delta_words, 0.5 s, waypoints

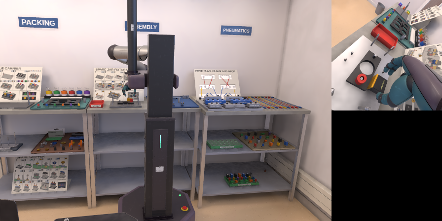R -279 396 1984, -1 100 -2, -99 -1 -16, 53, tips 15 13 124, 23 81 126, 7 81 125, -10 41 61, -22 40 55. Base. Camera 472, 1 25 97, 100 -3 0

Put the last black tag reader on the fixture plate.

R right 64 up 40 away 42 cw 27 tipright 1 open 2t500499500i500501500m500501500r500500504l500499504 B500500500
